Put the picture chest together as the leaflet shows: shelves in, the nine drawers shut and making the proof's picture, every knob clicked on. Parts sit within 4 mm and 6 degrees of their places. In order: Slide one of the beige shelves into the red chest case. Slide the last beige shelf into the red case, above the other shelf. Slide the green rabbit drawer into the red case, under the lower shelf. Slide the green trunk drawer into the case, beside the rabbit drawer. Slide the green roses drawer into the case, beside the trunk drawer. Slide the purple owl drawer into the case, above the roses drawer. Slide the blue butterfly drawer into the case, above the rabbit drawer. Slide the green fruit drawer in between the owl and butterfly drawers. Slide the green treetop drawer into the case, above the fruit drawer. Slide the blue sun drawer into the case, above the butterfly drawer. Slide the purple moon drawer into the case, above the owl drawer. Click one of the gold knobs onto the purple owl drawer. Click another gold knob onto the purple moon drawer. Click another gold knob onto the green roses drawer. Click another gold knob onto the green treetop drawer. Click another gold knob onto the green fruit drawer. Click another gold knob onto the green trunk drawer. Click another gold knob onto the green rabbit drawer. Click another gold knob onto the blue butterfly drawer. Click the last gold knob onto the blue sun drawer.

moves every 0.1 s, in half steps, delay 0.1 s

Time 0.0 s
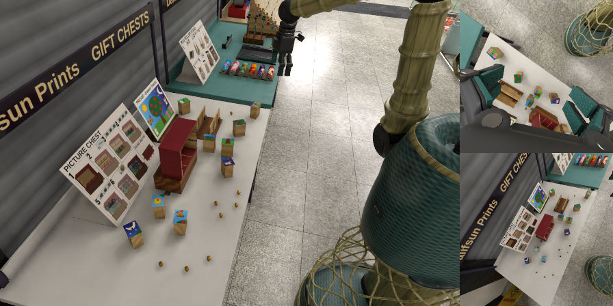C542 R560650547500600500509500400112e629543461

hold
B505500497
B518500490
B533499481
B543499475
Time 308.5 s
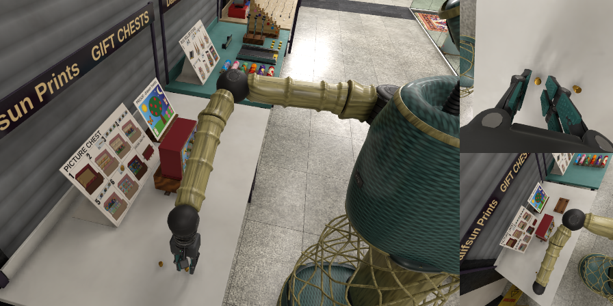C542 R476740375500600500403500523030e509636481

R498508501
R496518501500500500497
R497522499
R500522500500500500497
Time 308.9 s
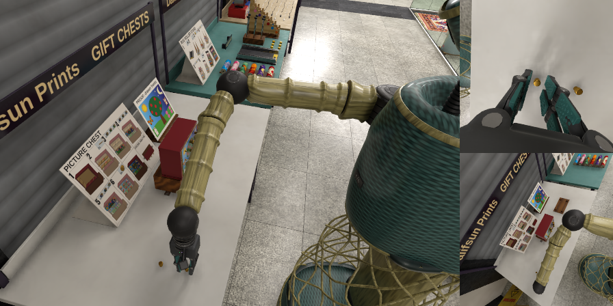C542 R476742375500600500403500523027e509637481

R500518500
R500512500500500500497
R500506500
R500504500
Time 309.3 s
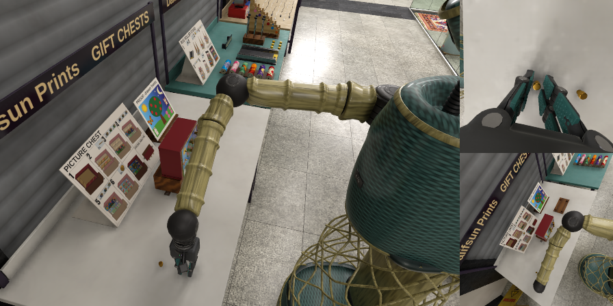C542 R476746375501600500403501524022e509639480

R500502500501500502479
hold
hold
hold
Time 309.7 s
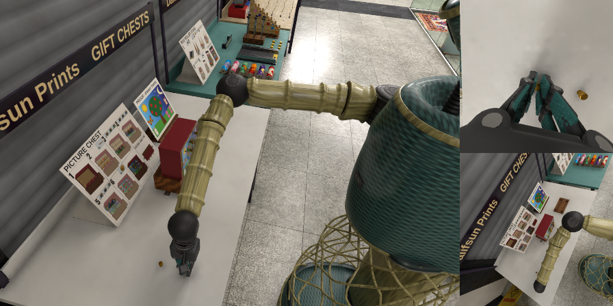C542 R476746376500600501403500523010e509640480

hold
hold
R501480502501498504500
R502464511504496509500
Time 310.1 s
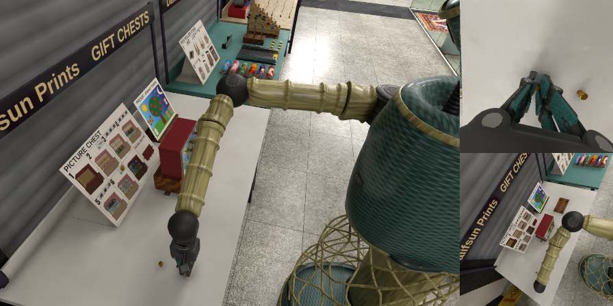C542 R476746376500600501403499523009e509639480

R506460532508494519500
R510466556511490528500e509444535
R510470573514490532500
R510472580512492533500
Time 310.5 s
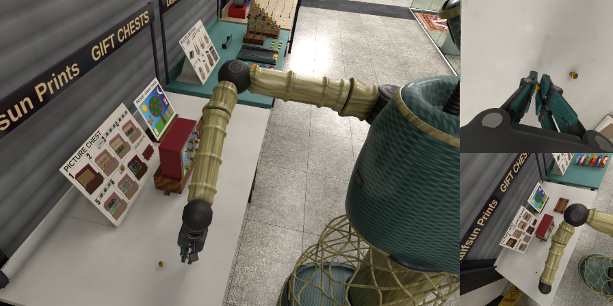C542 R477738384482598506403481517009e510629485

R510472584511494536500
R510470584511496536500
R508470585510496534500e521462551
R507472587510498534500
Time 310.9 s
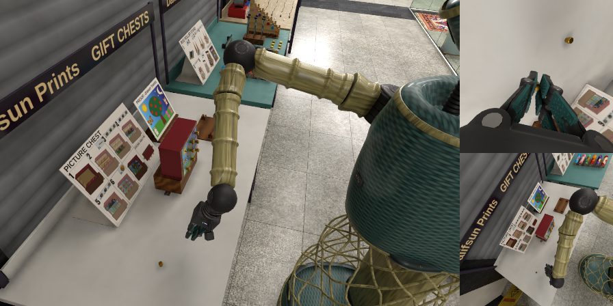C542 R479731403456589512411455510009e514617495

R508472588510500537500
R506472585508500538500e521484551
R505472583508500538500
R504474586508500538500
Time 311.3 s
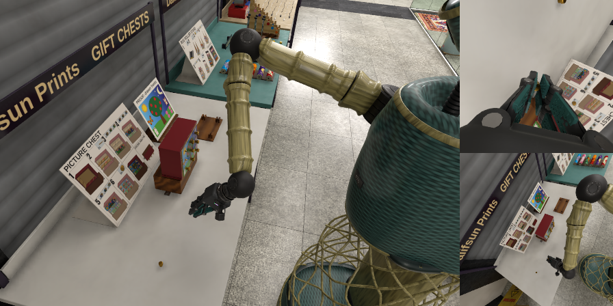C542 R480726420436575516425435506009e519611508

R503476584505502537500
R499476582505502537500
R499476582506504539500e518514546
R500478579506504539500
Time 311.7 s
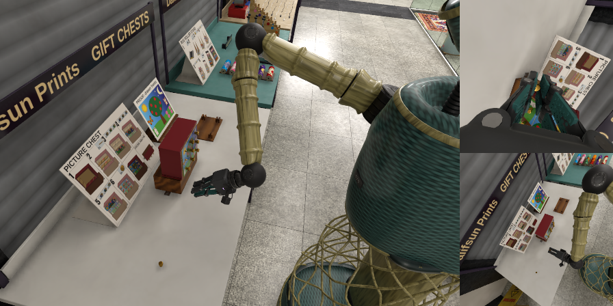C542 R481719441416551519449414503009e524610519

R497482576504504538500
R496482574504504538500
R493486569504502538500
R491488563505502537500
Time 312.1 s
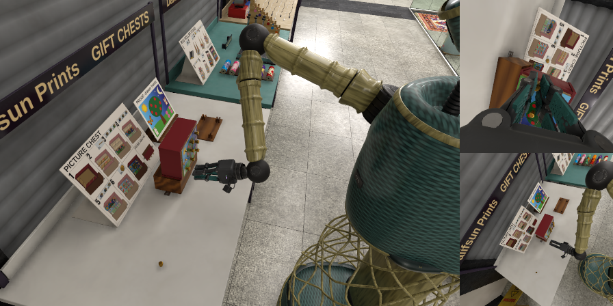C542 R481715457406525521475403502009e528614528

R490492547505504533500
R490496533503504527500
R489500519502502518500
R489500509502502511500
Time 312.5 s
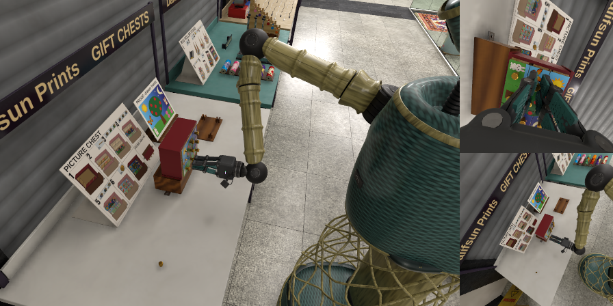C542 R479713466403505523495400500009e529619531

R493500504501502504500
hold
hold
hold
R497500499
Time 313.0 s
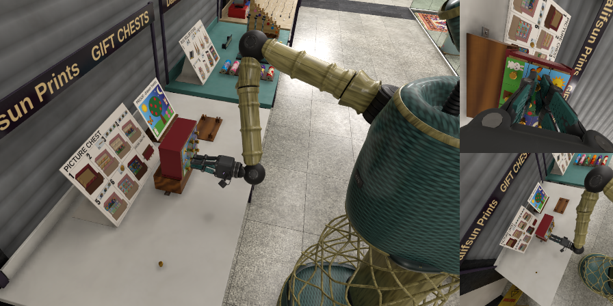C542 R477713468403500524500400500009e529620530

R493500500
R491500501
R491500501
R491500501500498500500
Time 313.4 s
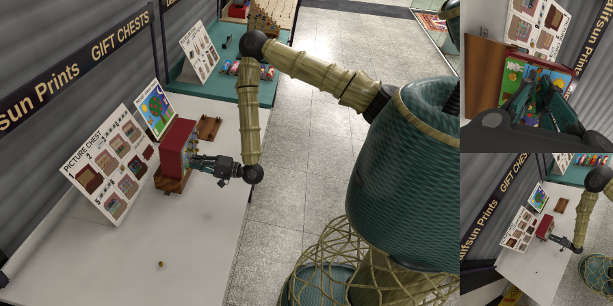C542 R476713468403500524500400500009e529620530

R491500501
R494500502
R496500501
R496500501
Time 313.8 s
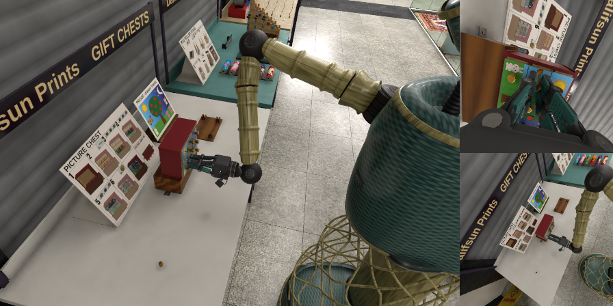C542 R474713468403500523500400500009e529620530

R496498501
R496498501
R496500501
R496500501
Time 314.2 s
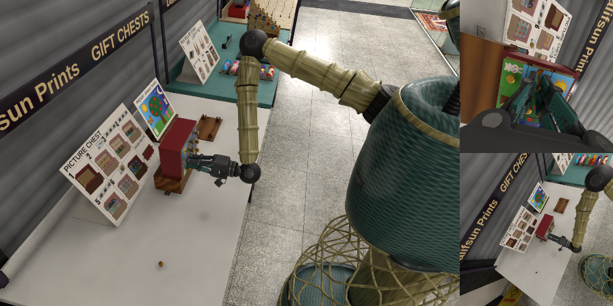C542 R473713469403500523500400500009e529619531

R496500501
R496500501
R496500501
R494500502
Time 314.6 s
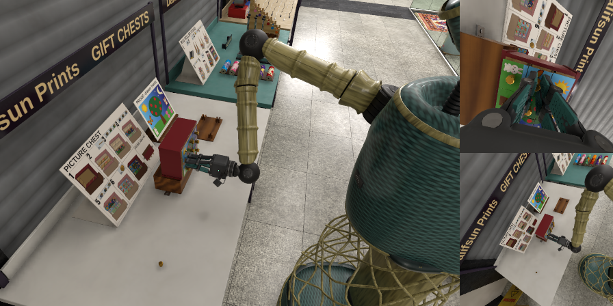C542 R472713469403500523500400500009e529619531

R493500500
R491500501
R490500499
R488500500
R487500502
R484500501
R499502498
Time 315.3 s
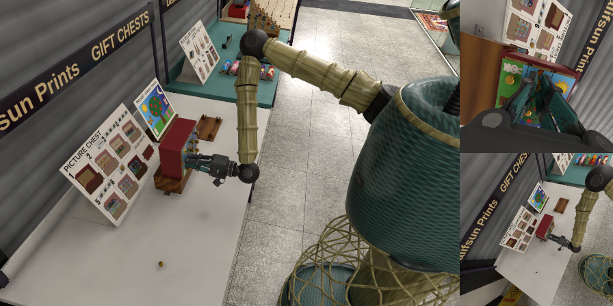C542 R472713469403500523500400500009e529619531

R499500498
hold
hold
hold
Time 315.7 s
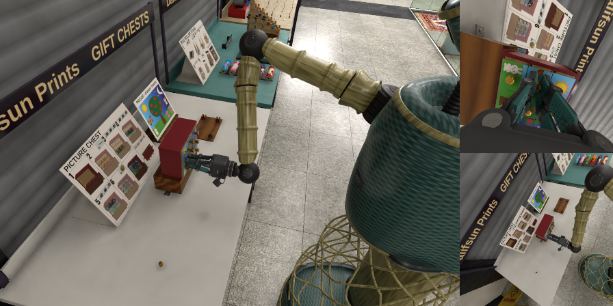C542 R472713469403500523500400500009e529619531

hold
R499500498
R502500499
R505500497
R508500497
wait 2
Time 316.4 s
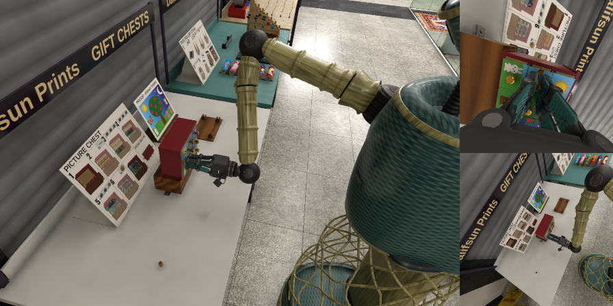C542 R473713469403500523500400500009e529619531

hold
R499500498
R497500499
R493500500
R493500500
R494500499
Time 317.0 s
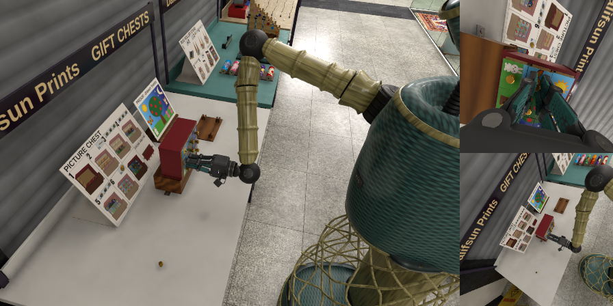C542 R472713469403500523500400500009e529619531

R500500500500500500500
hold
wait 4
R499500498500500500517
hold
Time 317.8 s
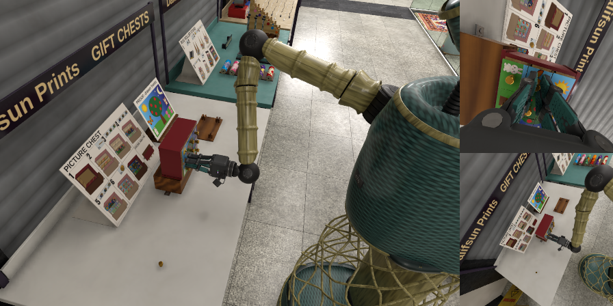C542 R472713469403500523500400500009e529619531

hold
R502500499
hold
hold
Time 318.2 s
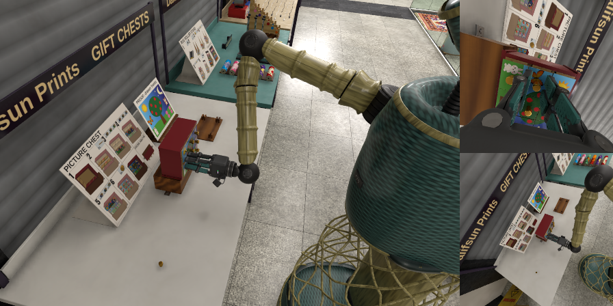C542 R472713469403500523500400500026e529620530

hold
R525500491501500497500
R545502478498500494500
R530512444497502485500
R503522414495502474504
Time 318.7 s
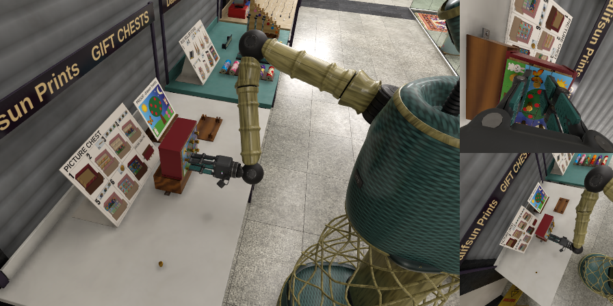C542 R476714467403501523499400500026e529620530

R483528401495502470500
R476528401495502470500
R472526403495502470500
R470524403494502468500
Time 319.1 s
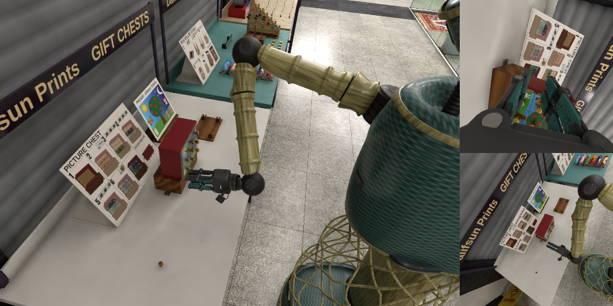C542 R475720447406523525478403504030e522623519

R469524403491500465500
R471524404490500463500
R472520413490502463503
R473518419492502462500
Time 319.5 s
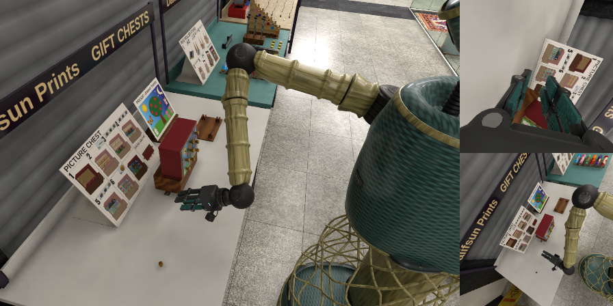C542 R468725425415547524454412510030e516624506

R476516427490500463500
R480514434487500463497
R484514439487500463500e493512483
R485514441489500462500
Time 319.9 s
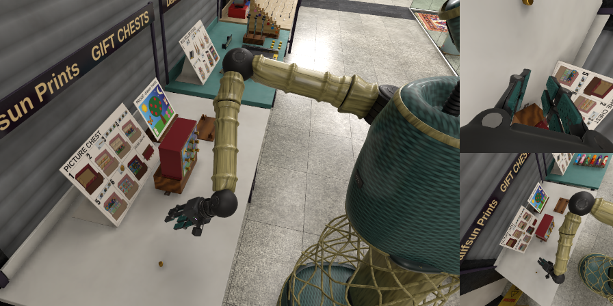C542 R463729409432570522432429517033e514625498

R485514445489498464500
R485512448489498464500
R486512449489498464500
R486512449489500464500e493536478
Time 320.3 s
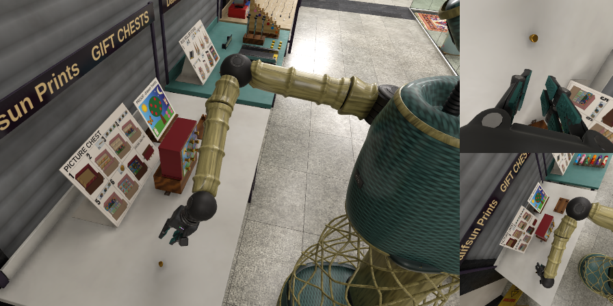C542 R460732396455588515415452521030e512628492

R485514452489500464500
R484516453487498466500
R487512458489498469500
R490514466491498475500
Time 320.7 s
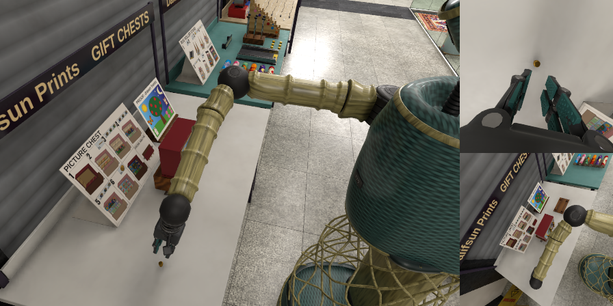C542 R456735385480598507405479524030e510636486

R491512475491498479500
R495512484493498483500
R497510492496500491500
R499510496499500496500
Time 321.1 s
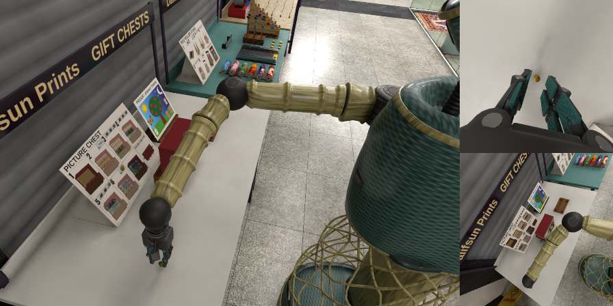C542 R454738379498600501403498523030e509644480

R499504498
R500502500
R500500500500500500500
R500500500
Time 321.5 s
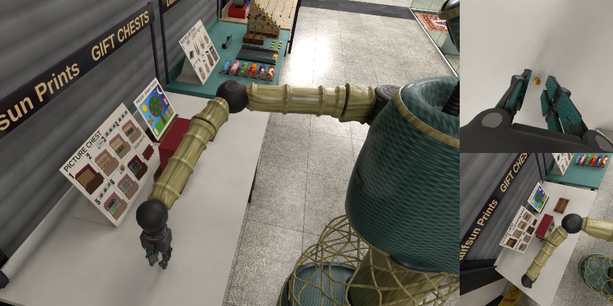C542 R454740379500600500403500523030e509645479

R500502500
R500508500
R498516501500500500497
R498522501
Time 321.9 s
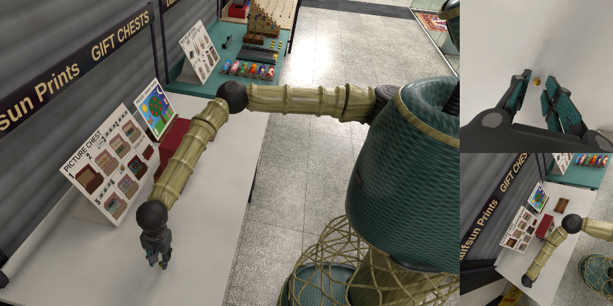C542 R454740379500600500403500523030e509646479

R500524500500500500494
R500518500
R500512500
R500506500
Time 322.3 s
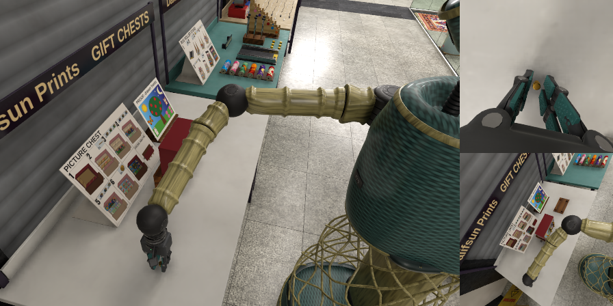C542 R454745379500600500403500523024e509648478

R500504500
hold
R502500499500500500476
hold
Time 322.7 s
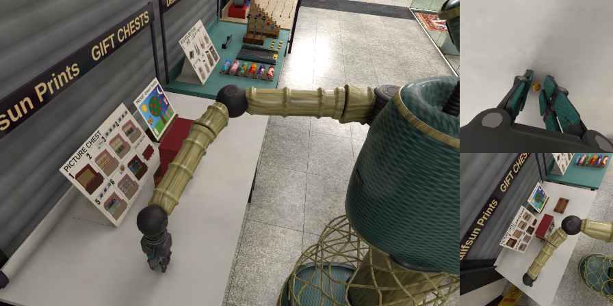C542 R454746379500600500403500523024e509649478

hold
hold
hold
hold
